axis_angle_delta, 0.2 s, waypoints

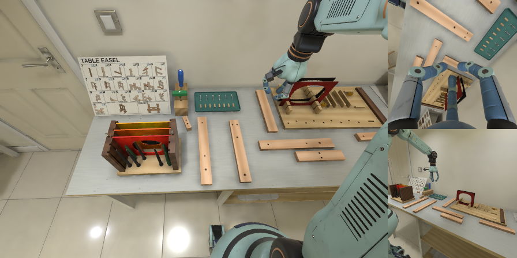R 488 -57 313, 5 0 -100, 100 8 5, 25, tips 0 -20 146, 18 10 147, -18 10 146. Base. Camera 40 213 742, 54 3 -84, 5 -100 0

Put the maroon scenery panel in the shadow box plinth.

position: 0.0 0.0 0.0; gripper: 2.5; thumb: 0.0 -0.1 0.0; index: -0.1 0.0 -0.1; middle: 0.0 0.0 0.0
base: 0.3 -3.4 0.0
